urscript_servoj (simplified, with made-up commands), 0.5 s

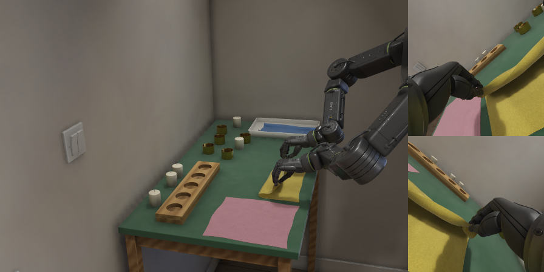R joints 65 29 -119 105 -13 -79 118, 505 -79 61, 47 0 -88, 88 0 47, 0, tips 13 33 105, 19 42 105, 6 42 105, -11 39 102, -24 40 92. L joints 42 40 -91 108 -24 -70 99, 499 114 60, 46 0 -89, -89 0 -46, 0, tips 13 -33 105, 18 -43 106, 3 -39 106, -11 -38 102, -23 -40 92. Torso joints 864. Base. Camera 262 1504 749, 31 -88 -35, -95 -32 -5
right: servoj([1.1393, 0.5038, -2.0739, 1.8312, -0.2330, -1.3859, 2.0620])
right: rq_move(255)
right: set_thumb([0.013, 0.033, 0.105])
right: set_index([0.019, 0.042, 0.105])
right: set_middle([0.006, 0.042, 0.105])
right: set_ring([-0.011, 0.039, 0.102])
right: set_little([-0.024, 0.040, 0.092])
left: servoj([0.7362, 0.6984, -1.5796, 1.8843, -0.4233, -1.2209, 1.7298])
left: rq_move(255)
left: set_thumb([0.013, -0.033, 0.105])
left: set_index([0.018, -0.043, 0.106])
left: set_middle([0.003, -0.039, 0.106])
left: set_ring([-0.011, -0.038, 0.102])
left: set_little([-0.023, -0.040, 0.092])
set_torso([0.864])
set_base([0.000, 0.000, 0.0000])

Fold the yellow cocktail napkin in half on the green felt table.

right: servoj([0.9528, 0.5083, -1.9987, 1.7591, -0.4430, -1.4114, 2.0590])
right: set_thumb([0.017, 0.065, 0.087])
right: set_index([0.015, 0.024, 0.096])
right: set_middle([0.004, 0.033, 0.100])
right: set_little([-0.023, 0.040, 0.092])
left: servoj([0.6449, 0.6729, -1.6235, 1.8186, -0.6322, -1.2454, 1.8497])
left: set_thumb([0.017, -0.068, 0.086])
left: set_index([0.015, -0.022, 0.096])
left: set_middle([0.005, -0.029, 0.100])
left: set_ring([-0.010, -0.038, 0.102])
set_base([0.000, 0.000, 0.0003])
